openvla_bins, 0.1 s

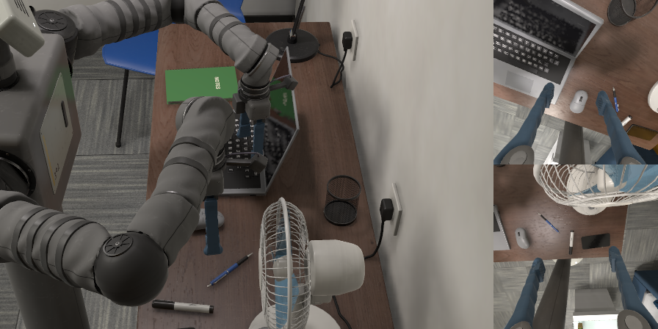R -72 107 1443, -1 72 70, 15 69 -71, 124. L 8 -45 1778, -5 72 69, 30 67 -68, 84. Camera 1406, 1 -72 -70

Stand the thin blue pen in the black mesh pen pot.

128 128 128 128 128 128 255 127 146 121 128 121 124 91
